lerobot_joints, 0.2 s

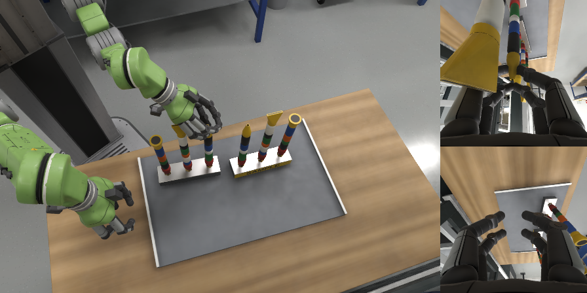R joints -8 26 67 24 134 141 -11, 633 -83 287, 11 17 -98, -84 54 0, 28, tips 19 -22 146, 18 22 147, -18 22 146, -18 -22 146. L joints -12 -5 65 71 14 -126 -8, 606 217 289, 50 40 -76, -63 77 -1, 9, tips 19 11 144, 18 -14 145, -18 -5 146, -18 4 146. Torso joints 764. Base. Camera 912 -56 992, -32 31 -89, 69 73 1
{"right_j1.pos": -7.8, "right_j2.pos": 26.4, "right_j3.pos": 67.2, "right_j4.pos": 24.1, "right_j5.pos": 134.4, "right_j6.pos": 141.5, "right_j7.pos": -10.5, "right_grip.pos": 22, "right_thumb_x.pos": 18.8, "right_thumb_y.pos": -21.9, "right_thumb_z.pos": 146.2, "right_index_x.pos": 18.4, "right_index_y.pos": 21.9, "right_index_z.pos": 146.5, "right_middle_x.pos": -18.4, "right_middle_y.pos": 21.7, "right_middle_z.pos": 146.3, "right_ring_x.pos": -18.4, "right_ring_y.pos": -21.9, "right_ring_z.pos": 146.4, "left_j1.pos": -11.7, "left_j2.pos": -4.8, "left_j3.pos": 64.9, "left_j4.pos": 70.9, "left_j5.pos": 14.0, "left_j6.pos": -125.7, "left_j7.pos": -8.4, "left_grip.pos": 7, "left_thumb_x.pos": 18.7, "left_thumb_y.pos": 10.6, "left_thumb_z.pos": 144.4, "left_index_x.pos": 18.4, "left_index_y.pos": -14.4, "left_index_z.pos": 145.0, "left_middle_x.pos": -18.4, "left_middle_y.pos": -4.6, "left_middle_z.pos": 145.9, "left_ring_x.pos": -18.4, "left_ring_y.pos": 4.1, "left_ring_z.pos": 146.0, "t1.pos": 763.6, "forward.pos": 0.0, "left.pos": 0.0, "turn_left.pos": 0.0}

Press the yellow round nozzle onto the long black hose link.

{"right_j1.pos": -7.8, "right_j2.pos": 26.3, "right_j3.pos": 67.2, "right_j4.pos": 24.2, "right_j5.pos": 134.4, "right_j6.pos": 141.5, "right_j7.pos": -10.5, "right_grip.pos": 22, "right_thumb_x.pos": 18.8, "right_thumb_y.pos": -21.3, "right_thumb_z.pos": 145.8, "right_index_x.pos": 18.4, "right_index_y.pos": 21.6, "right_index_z.pos": 146.7, "right_middle_x.pos": -18.4, "right_middle_y.pos": 21.5, "right_middle_z.pos": 146.4, "right_ring_x.pos": -18.4, "right_ring_y.pos": -21.7, "right_ring_z.pos": 146.6, "left_j1.pos": -11.7, "left_j2.pos": -4.8, "left_j3.pos": 64.9, "left_j4.pos": 70.9, "left_j5.pos": 14.0, "left_j6.pos": -125.7, "left_j7.pos": -8.4, "left_grip.pos": 3, "left_thumb_x.pos": 18.7, "left_thumb_y.pos": 11.1, "left_thumb_z.pos": 145.0, "left_index_x.pos": 18.4, "left_index_y.pos": -14.4, "left_index_z.pos": 145.1, "left_middle_x.pos": -18.4, "left_middle_y.pos": -4.7, "left_middle_z.pos": 145.9, "left_ring_x.pos": -18.4, "left_ring_y.pos": 4.1, "left_ring_z.pos": 146.0, "t1.pos": 763.6, "forward.pos": 0.1, "left.pos": 0.0, "turn_left.pos": 0.0}
